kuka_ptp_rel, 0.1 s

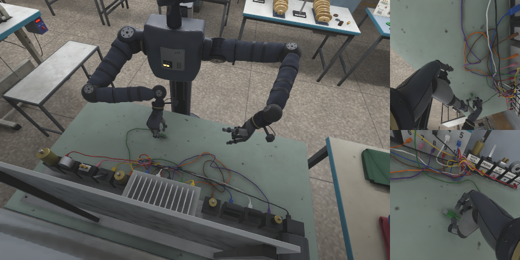R joints 69 24 -97 128 -153 101 -53, 413 -12 21, 9 24 -97, 94 -35 0, 12, tips 17 28 107, 17 67 108, 6 44 74, -10 40 66, -21 39 60. L joints -37 107 24 102 -45 63 -78, 466 314 154, 9 -94 -34, 3 -33 94, 71, tips 15 12 123, 15 -105 124, 7 -43 74, -10 -40 66, -22 -39 60. Torso joints 647. Base. Camera 944 188 862, -57 -3 -82, -12 99 5

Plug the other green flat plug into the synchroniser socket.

R: PTP_REL {A1 1.12, A2 -0.18, A3 -1.18, A4 -0.11, A5 0.56, A6 -0.61, A7 1.06}
R: GRIP(12.1)
L: GRIP(70.6)
